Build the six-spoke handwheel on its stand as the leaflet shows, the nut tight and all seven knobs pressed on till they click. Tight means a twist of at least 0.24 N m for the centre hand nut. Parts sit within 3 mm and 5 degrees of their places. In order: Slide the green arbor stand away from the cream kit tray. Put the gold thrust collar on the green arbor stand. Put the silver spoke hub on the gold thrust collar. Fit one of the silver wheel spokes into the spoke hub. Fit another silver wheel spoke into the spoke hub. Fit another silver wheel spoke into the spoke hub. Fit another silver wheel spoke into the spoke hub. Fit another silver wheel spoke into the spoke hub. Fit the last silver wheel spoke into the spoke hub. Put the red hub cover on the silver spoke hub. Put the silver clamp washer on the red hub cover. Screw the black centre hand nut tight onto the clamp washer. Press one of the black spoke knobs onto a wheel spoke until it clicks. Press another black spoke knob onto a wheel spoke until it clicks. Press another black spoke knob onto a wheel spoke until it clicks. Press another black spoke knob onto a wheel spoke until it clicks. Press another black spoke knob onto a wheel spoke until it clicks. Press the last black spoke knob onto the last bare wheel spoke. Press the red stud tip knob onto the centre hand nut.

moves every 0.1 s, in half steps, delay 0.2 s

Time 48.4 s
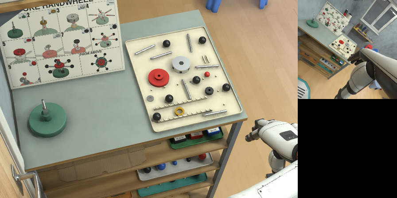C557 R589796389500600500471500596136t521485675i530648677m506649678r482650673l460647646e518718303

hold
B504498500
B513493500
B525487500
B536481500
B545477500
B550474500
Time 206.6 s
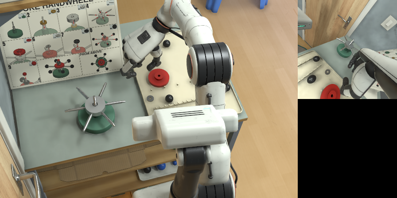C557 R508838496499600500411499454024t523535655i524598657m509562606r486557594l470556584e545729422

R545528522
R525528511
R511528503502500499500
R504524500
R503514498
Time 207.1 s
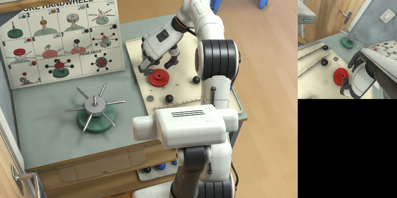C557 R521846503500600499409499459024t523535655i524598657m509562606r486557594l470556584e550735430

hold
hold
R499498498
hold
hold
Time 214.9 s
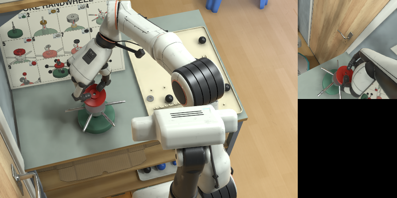C557 R466820460501600500422500437011t524543655i525588657m509563590r486561580l469559573e535720401

R501538497
R503554498
R505572497
R506580499t501506500i500495501
R499502503500500500500m500500501r500499501l500500501
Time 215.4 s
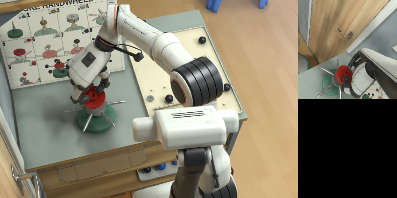C557 R465824460500600500422500437013t524541653i526588654m509563590r486561580l469559573e534720402

R498500504
Rt501507500i501493499
hold
Rt500505500i500496499
Rm500500502r500500502l501499501
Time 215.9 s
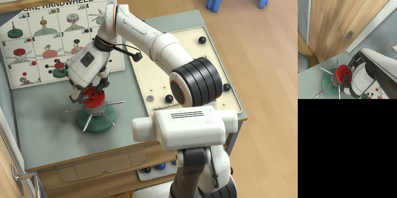C557 R464823460500600501422501438013t524541653i525588656m509563591r486560581l469559573e534720401

R503510498
R503508498m500499503r500499502l501499502
R504506500
R504504500
R503502501
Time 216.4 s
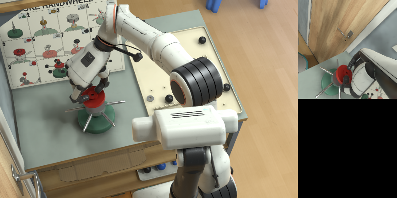C557 R464823460500600501422500438013t524541654i525588656m509563594r486559583l469558575e534720401

R502500499
R503500498
R504500500499500505500
R505498501497500511500
R508498502496500516500
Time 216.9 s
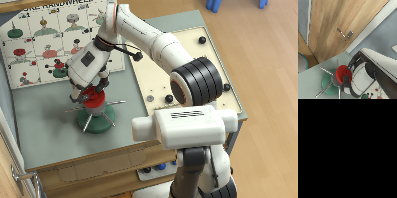C557 R464823460500600501422500438012t524542654i525588656m509562594r486559583l469558576e534720401

R509498504495500519500t501505498i501495498
Rt501506498i501494498m500501498r500501499l500501499
Ri501493497m500501497r499501498l500501498
hold
Rm500500497r500501497l500501498
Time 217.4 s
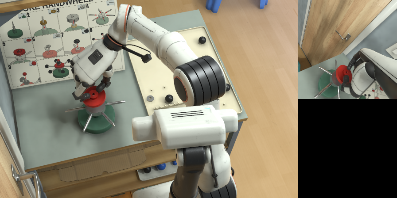C557 R465823461488599497423489438012t524543654i525588657m509563593r486560583l469558575e536720402

hold
hold
R502500496
hold
hold
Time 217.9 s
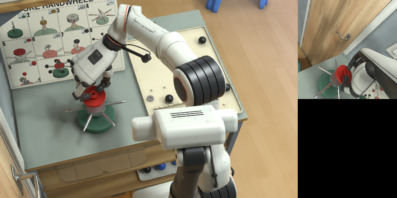C557 R465823461488599497423489438012t524543654i525588657m509563589r486561580l468559573e536720403

R503504501498500504500
R504510500498500508500
R503514498
R501512497499500503500
R502504499
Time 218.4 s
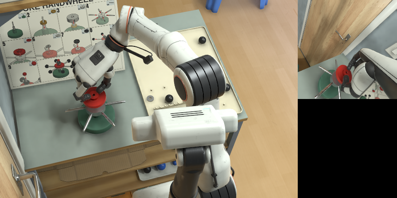C557 R465824461485599496423486438012t524542654i525588657m509563589r486561580l468559573e536721403

R502502499
hold
hold
R502516499
R501532497
R499536498
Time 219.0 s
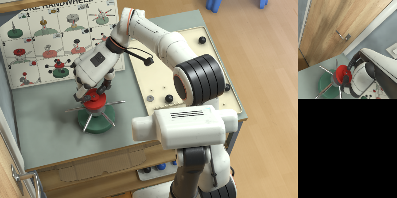C557 R465826461484599496423485438012t525542655i525587656m509563589r486561580l468559573e536721404

R500528500
R502522499
R502514499
R502506499
hold
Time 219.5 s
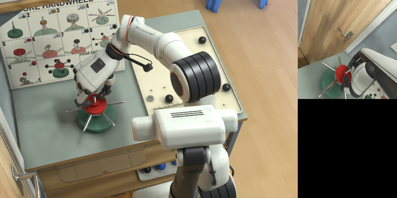C557 R465834461484599496423485438012t525542655i525587656m509563589r486561580l468559573e535723408

hold
R502502499500494500500
R502502499500490500500
R502502499500492500500
hold
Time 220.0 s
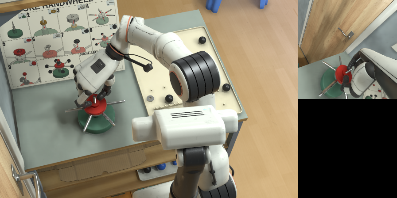C557 R465835461484599495425485436012t525542654i525587656m509563589r486561580l468559573e534723408

hold
R503504498t500505498i501496498
Rt500502500i500499500
R503502498t500499500i500501500
Rt500498500
Rt500497500i500502500
Rt500497500i500503500
Rt499494500i499507500m500499502r500499502l500499502
Rt499491501i499509500m500499508r500498506l500500504
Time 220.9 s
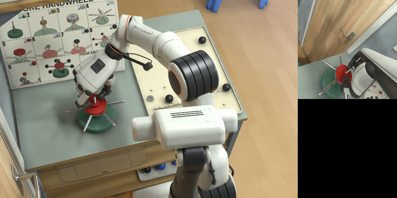C557 R465835461484599495427485434014t525541654i525589656m509563589r486561580l468559573e534724409

Rt499491502m500498510r500498505l501499505
Rt499492502m500499510r500498509l502497508
Rt499494502m500500507l502497505
Rm500501505r500499506l501498504
Rl500500503
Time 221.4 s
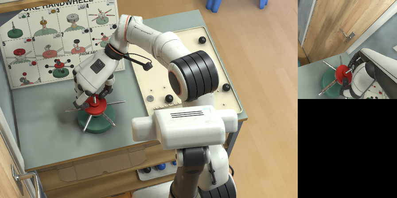C557 R465835461484599495426485434026t524532654i524599656m509561601r486557589l470556581e534724409

R503502498t499498501r500500502
R503498498
R503482498t500499502
R504466500
R504462500t501503500
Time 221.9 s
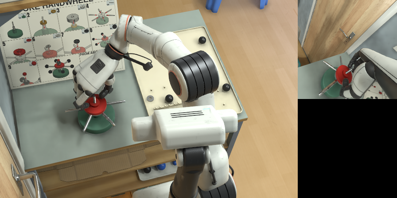C557 R465834461485599495426485434029t523531655i524599656m509562605r486557594l470556584e534723409

R502470499t501504499
R502474499t501504499
R502478499
R502486499
hold
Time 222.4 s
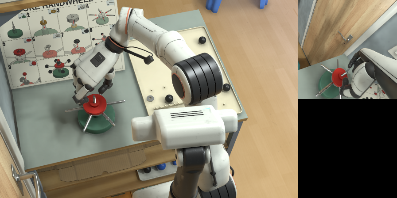C557 R465826461484599495427485434025t524534655i524599656m509562605r486557594l470556584e535722406

hold
hold
R524466505508504498500t498494505i498505506
R551438512514508496500t495490513i497511516
R579446521517514493500t498487518i498514520
R595482532517518485500t502490515
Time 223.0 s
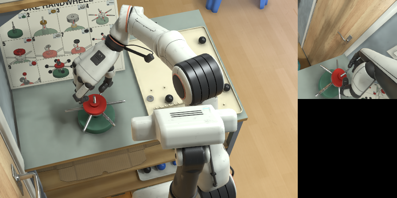C557 R467823462485599497426487434027t523533657i523600658m509562605r486557594l470556584e537720403

R605506540514520480500t502494508
R606520542512520477500t500497502i500500501
R606532542508518474500t499500500
R606540542505518474500t500499500
R602550544504516475500
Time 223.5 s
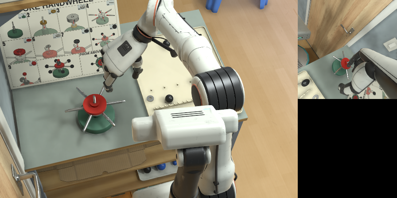C557 R493818472499599513415506447049t522518677i521615678m509562605r486557594l470556584e545716392

R593556543500514477500
R574560535498512480500t499500500
R554560524496508486500
R530554512498504489500
R513544502
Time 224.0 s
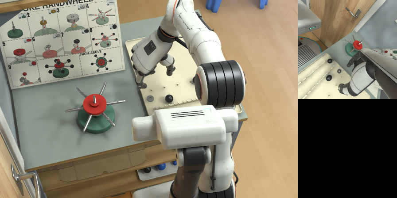C557 R520831484521597513412524460050t522517677i521615678m509562605r486557594l470556584e547718401

R502534496
R501526497
R499514498
hold
R501498497
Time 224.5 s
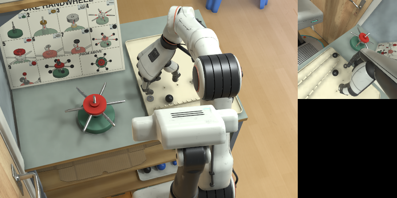C557 R524843485525596511412528461050t521517677i521615678m509562605r486557594l470556584e547721407

hold
R501502497
R501518497
R501534495
R505528497
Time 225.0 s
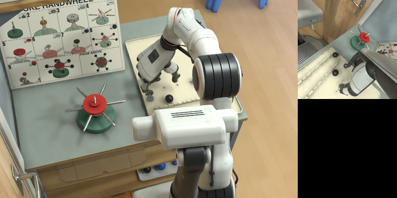C557 R524844485525596512412528461050t521517677i521615678m509562605r486557594l470556584e546721407

R509514499
R519504505i500501500
R531504510
R539506514i501497500
R539506514501500497500i501495500
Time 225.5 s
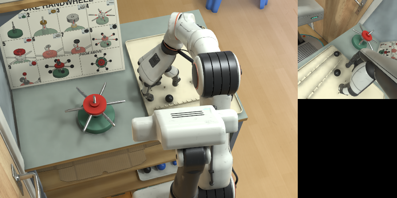C557 R525849485524596511412527461051t521517677i521618678m509562605r486557594l470556584e547722410

R538506513i501493501
R532504511i501492501
R523490507i501490500
R513476502i501492500
R503478498i500499500
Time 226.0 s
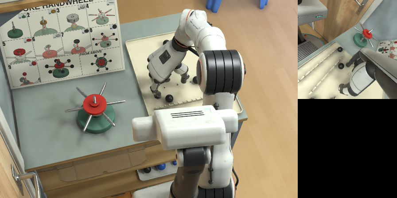C557 R533849488523597511412525461052t521517677i521618678m509562605r486557594l470556584e549723412

Ri500503500
Ri500504500
hold
R498498497499500503500t501502499i500497495
R484496493494500513500t501506495i500490485
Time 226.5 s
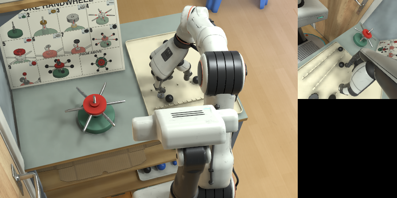C557 R535846489525596511412527461049t521517677i521614678m509562605r486557594l470556584e550722410

R470496488488498523500t501511486i502488479
R468504489486500531500t501511481i502490485
R471516489485502534500t500503490i501496494
R479526492490502522500t500503492i500497499
R487528494t501504496i501497500
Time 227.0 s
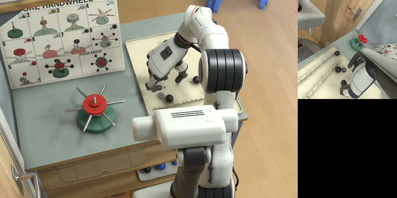C557 R528846487510599504409511459030t523530663i523600657m509562605r486557594l470556584e551724414

R495526496501500502500i500497500
R499520498i500498500
R501512497t500502499
hold
Rt500503499i500497499m500500499r500500499l501500499
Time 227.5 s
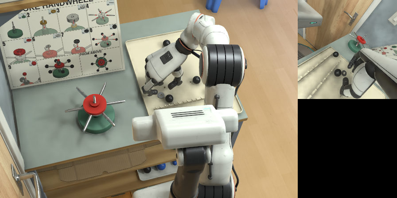C557 R524853485500600500409500460023t524535655i524596656m509562605r486557594l470556584e552728420

Rt501502500i500499500m499500501r499500500l500499500
Ri500501500
Rm500500501r500500501l500500501
R498506497
R494518494
R491524493
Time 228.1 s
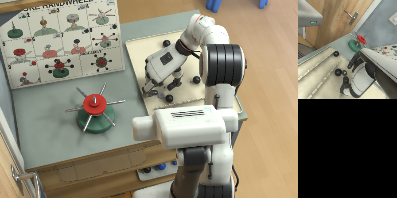C557 R524853485500600500409500460020t524538654i524596656m509562606r486557594l469555585e552728420

R495520496
R501512497
hold
hold
hold
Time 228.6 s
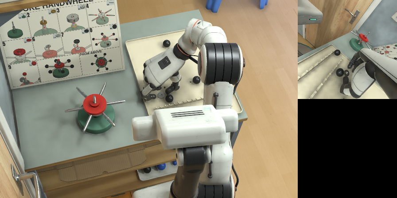C557 R523858484500600500409500460020t524538654i524596656m509562606r486557594l470556585e551729422

Rt500505500i500495500
hold
hold
Ri501495500
Rt500501500
Rt500501500i501496500
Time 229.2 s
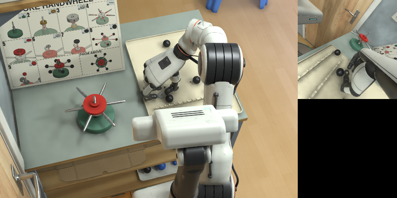C557 R523858484500600500409500460013t524542654i524592656m509562606r486557594l470556585e551729422

Rt500503500i500496500
Rt500503500i500496500
Rt500504500i500496500
Rt500499500i500501500
Rt500501499i500498499m500500499r500500499l500500499
